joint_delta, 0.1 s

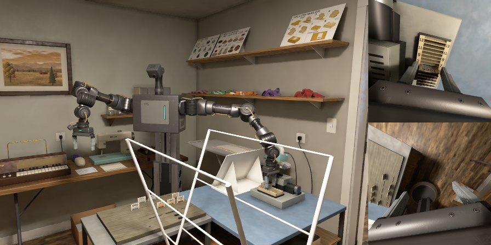R joints 113 27 -118 88 -73 21 150, 580 -255 1146, 0 0 -100, 0 -100 0, 110. L joints 84 90 -135 63 -42 21 -56, 201 799 903, 0 0 -100, 78 -62 0, 56. Torso joints 873. Base. Camera 1836 760 1502, -94 -30 -14, -30 95 0

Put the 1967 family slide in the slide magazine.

R500500500498500500499500 L543521563524400451464500 B500500500
